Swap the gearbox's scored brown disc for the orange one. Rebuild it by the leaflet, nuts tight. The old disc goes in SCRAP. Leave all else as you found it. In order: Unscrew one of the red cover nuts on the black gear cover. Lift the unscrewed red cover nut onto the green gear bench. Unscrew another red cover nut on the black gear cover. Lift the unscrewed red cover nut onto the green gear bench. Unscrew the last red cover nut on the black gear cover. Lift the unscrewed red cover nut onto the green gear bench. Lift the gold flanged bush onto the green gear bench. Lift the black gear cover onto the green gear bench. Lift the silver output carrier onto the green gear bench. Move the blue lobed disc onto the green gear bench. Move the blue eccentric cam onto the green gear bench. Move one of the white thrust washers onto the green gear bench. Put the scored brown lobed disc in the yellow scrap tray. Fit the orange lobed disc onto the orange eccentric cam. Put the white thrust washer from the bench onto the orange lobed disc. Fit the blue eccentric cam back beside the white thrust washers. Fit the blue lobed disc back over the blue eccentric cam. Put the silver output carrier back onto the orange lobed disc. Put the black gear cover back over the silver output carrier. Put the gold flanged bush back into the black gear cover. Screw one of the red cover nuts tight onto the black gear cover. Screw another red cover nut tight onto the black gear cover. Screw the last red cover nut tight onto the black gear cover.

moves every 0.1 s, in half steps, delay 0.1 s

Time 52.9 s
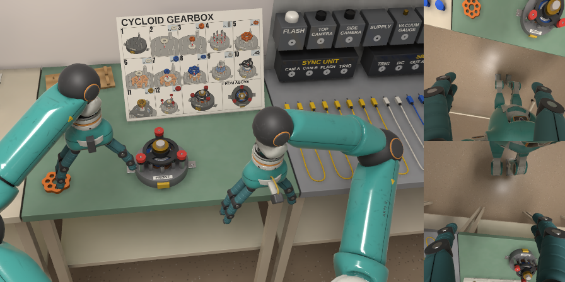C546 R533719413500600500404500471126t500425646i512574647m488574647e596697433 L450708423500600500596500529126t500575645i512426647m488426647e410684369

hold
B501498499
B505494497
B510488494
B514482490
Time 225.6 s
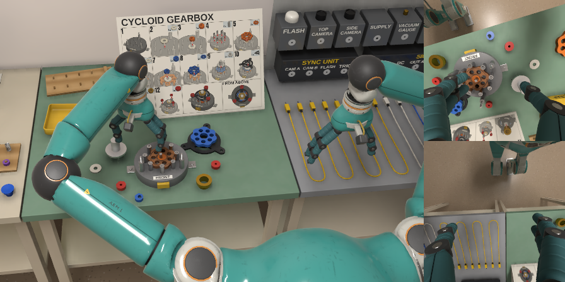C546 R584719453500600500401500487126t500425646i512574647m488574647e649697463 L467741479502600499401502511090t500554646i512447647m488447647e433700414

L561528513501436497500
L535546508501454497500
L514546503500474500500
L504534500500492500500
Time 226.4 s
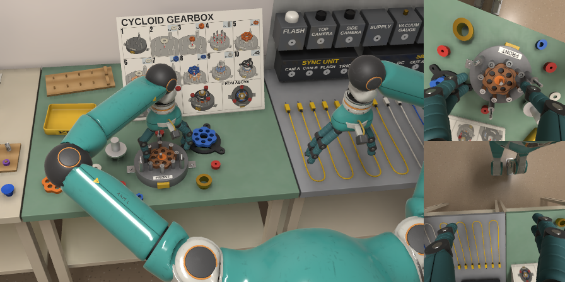C546 R584719453500600500401500487126t500425646i512574647m488574647e649697463 L481752482502600500408502460091t500554646i512446647m488447647e436701420

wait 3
L500512500
L500526500502500499500
L500532500e497502497
L500530500
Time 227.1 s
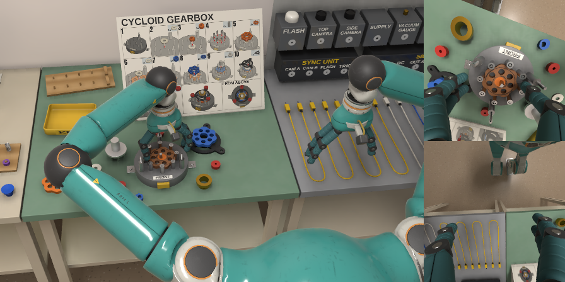C546 R584719453500600500401500487126t500425646i512574647m488574647e649697463 L481754482503600501408503461091t500554646i512446647m488447647e436702420

L500520500
L500514500
L500506500
hold
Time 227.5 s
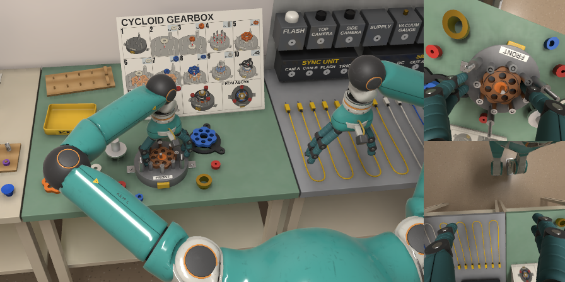C546 R584719453500600500401500487126t500425646i512574647m488574647e649697463 L481759482503600501408503461091t500554646i512446647m488447647e435702420

hold
Lt500496500m500516501
hold
Lm500516500
Lt500498500m500515499
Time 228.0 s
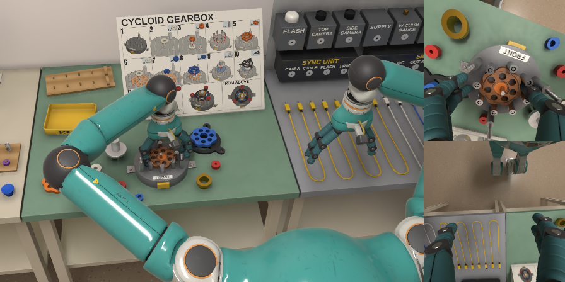C546 R584719453500600500401500487126t500425646i512574647m488574647e649697463 L481759482503600501408503461083t500552646i512446647m488456648e435702420

Lt500497499m500511499
Lt500496499
Lt500497499m500508499
Lm500512498
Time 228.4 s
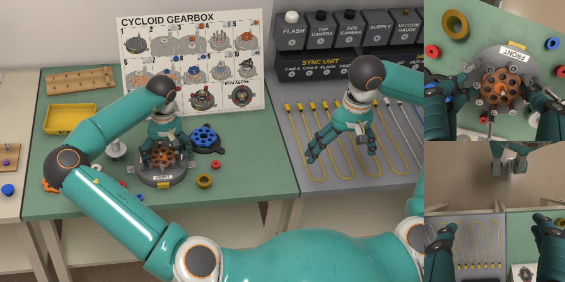C546 R584719453500600500401500487126t500425646i512574647m488574647e649697463 L481759482503600501408503461077t500551645i512446647m488468647e435702420

Lt500497501m500514498
Lt500496502m500514497
Lt500494503m500515497
Lt500492502
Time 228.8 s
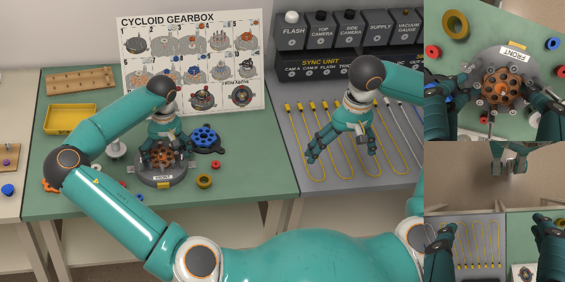C546 R584719453500600500401500487126t500425646i512574647m488574647e649697463 L481759482503600501408503461077t500553645i512446647m488470647e435702420

hold
L498490501
L498476501
L500470500
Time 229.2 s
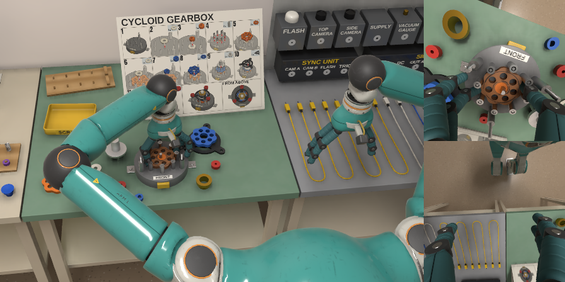C546 R584719453500600500401500487126t500425646i512574647m488574647e649697463 L481759482503600501408503461076t500552647i512446647m488470647e436702420

L499472498
L500482500t500497498m500503499
Lt500496496m500505498
Lt500497496m500506497
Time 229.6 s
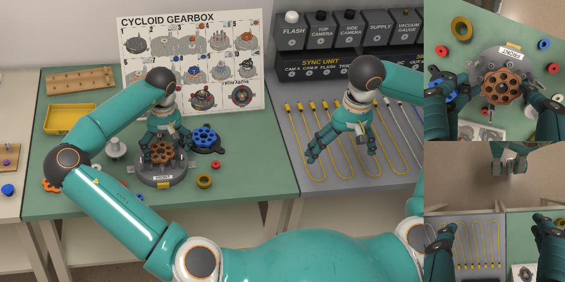C546 R584719453500600500401500487126t500425646i512574647m488574647e649697463 L481753482503600501408503461077t500552646i512446647m488470647e436701420

Lt500495497m500508497
Lt500494499m500510497
Lt500492503m500512498
L500494500
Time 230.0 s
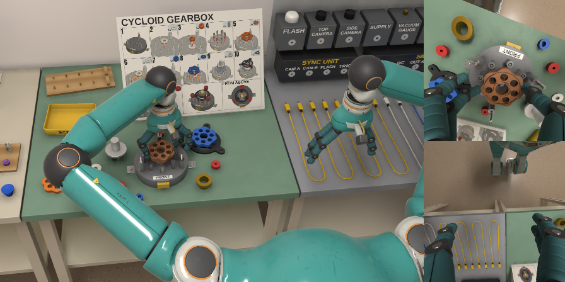C546 R584719453500600500401500487126t500425646i512574647m488574647e649697463 L481753482503600501408503461077t500553642i512446647m488470646e436701420

L499470498
L499440498
L500418500
L497408499
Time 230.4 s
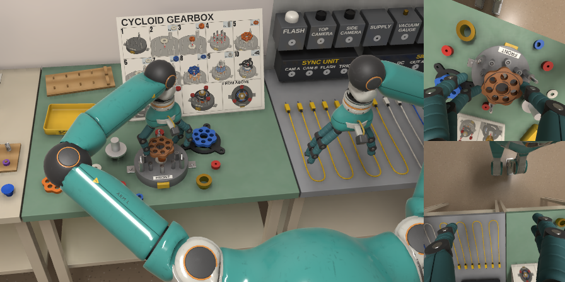C546 R584719453500600500401500487126t500425646i512574647m488574647e649697463 L481746481503600501408503461077t500553645i512446647m488471646e437699420

L482408487498498501500t500497500m500502500
L465416475t500495500m500503500e500476477
L442440460500496500500t500494501m500505500e482488458
L422466448500494500500t500493501m500508500e468506444
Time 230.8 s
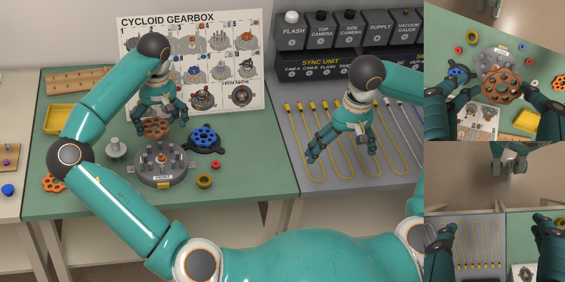C546 R584719453500600500401500487126t500425646i512574647m488574647e649697463 L477727479503600501408503460077t500552645i512446647m488469647e438694418

L411486442500494500500t500493502m500511499e460518436
L411498442498494501500t500493501m500514497
L421500449499494503500
L432500456501496502500
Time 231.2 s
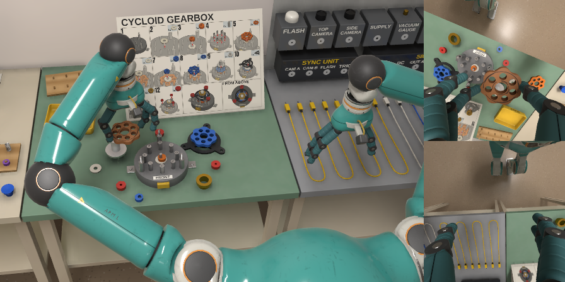C546 R583719453500600500401500487126t500425646i512574647m488574647e649697463 L458722467503600501410503456076t500551646i512446647m488469648e430697404

L435500459500496500500e484508448
L449502466498496501500e492500456
L476500483500498500500e496500478
hold
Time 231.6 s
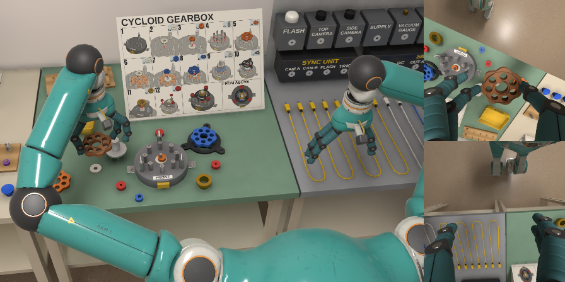C546 R584719453500600500401500487126t500425646i512574647m488574647e649697463 L445722458503600501412503453076t500552646i512446647m488470648e427700393

L501502502
hold
Lt500498498m500504498
L500498500t500496498m500505498
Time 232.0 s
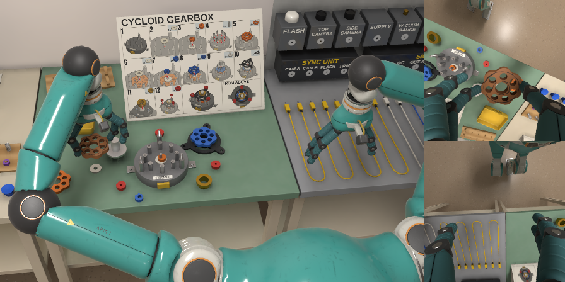C546 R584719453500600500401500487126t500425646i512574647m488574647e649697463 L444722458503600501412503453076t500552646i512446647m488470648e426700393

Lt500496497
Lt500494498m500508497
Lt500494500m500510497 B500502500
Lt500493503m500512497 B501506500
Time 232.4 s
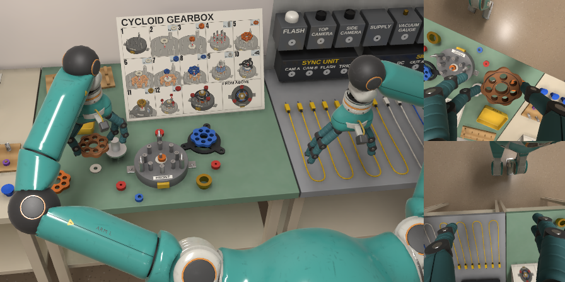C546 R584719453500600500401500487126t500425646i512574647m488574647e649697463 L444722457503600501412503453077t500552643i512446647m488470647e426700393

B502512500
B504517500
B505522500
B506527500
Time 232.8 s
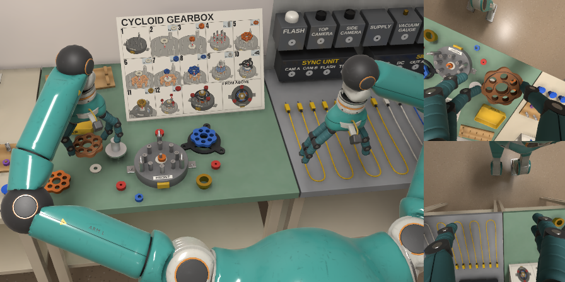C546 R578719453499600500401500487126t500425646i512574647m488574647e641697463 L438722458503600501412503453077t500552646i512446647m488471646e419700393

B507530501
B507532501
B507534500
B508535500
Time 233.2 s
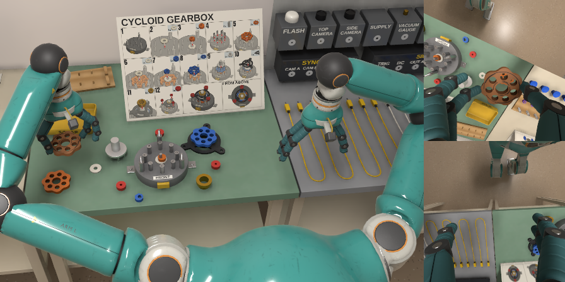C546 R565719454500600500401500487126t500425646i512574647m488574647e631697464 L426722459503600501412503452077t500552646i512446647m488471646e408700394

B508535500
B508534500
B507532500
B506528501
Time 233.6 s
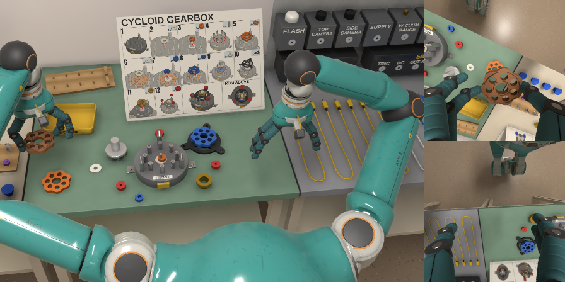C546 R550719456500600500401500487126t500425646i512574647m488574647e615697466 L410722460503600501412503453077t500552646i512446647m488471646e393700395

B505524501
B504520500
B504515500
B503510500
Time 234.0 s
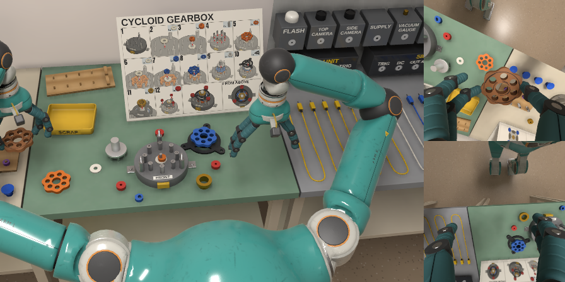C546 R538719457500600500401500487126t500425646i512574647m488574647e603697467 L398722461503600501412503452077t500552646i512446647m488471646e381700396

hold
hold
hold
L507498529
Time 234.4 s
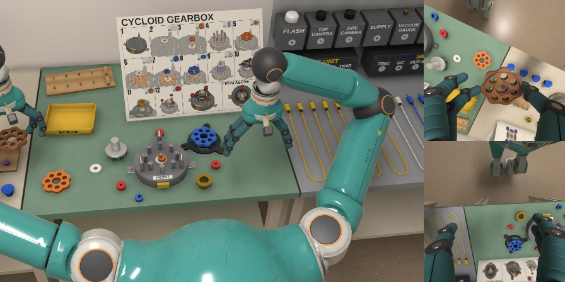C546 R536719457500600500401500487126t500425646i512574647m488574647e601697467 L396722461503600501412503452077t500552646i512446647m488471646e379700396

L514498563e519482555
L521498588500498500500
L523500600501496502500
L525498604501496502500
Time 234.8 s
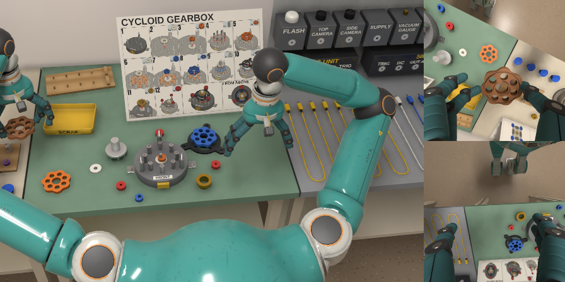C546 R536719457500600500401500487126t500425646i512574647m488574647e601697467 L399722473503600501412503452077t500552646i512446647m488471646e383696406

L526498606501496502500
L526498606501496502500
L525498604501496502500e582480591
L521502595501496502500
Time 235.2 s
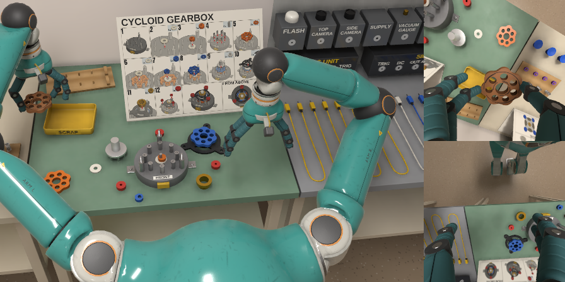C546 R536719457500600500401500487126t500425646i512574647m488574647e601697467 L404722496502600500414502449077t500552646i512446647m488471646e395691427

L520506586501496504500
L518528575501496504500
L515556561501496502500
L509578546501494502500
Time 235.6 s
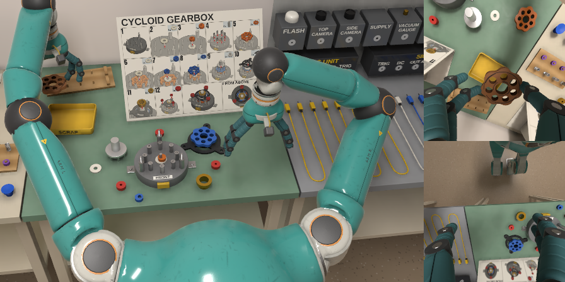C546 R536719457500600500401500487126t500425646i512574647m488574647e601697467 L409725515501600500415501447077t500552646i512446647m488471646e414692445

L506588532
L503588520501496502500
L500588511
L500578504
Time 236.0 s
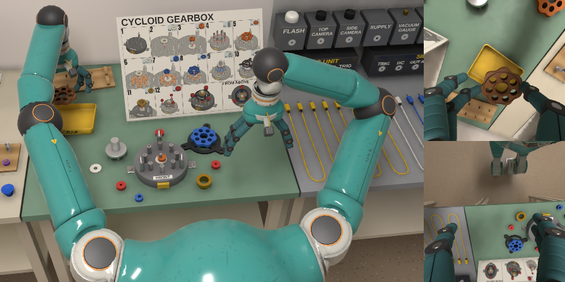C546 R536719457500600500401500487126t500425646i512574647m488574647e601697467 L411744523500600499417500444077t500552646i512446647m488471646e415701450

L501558502500498500500
L501534502
L500514500
L500502500
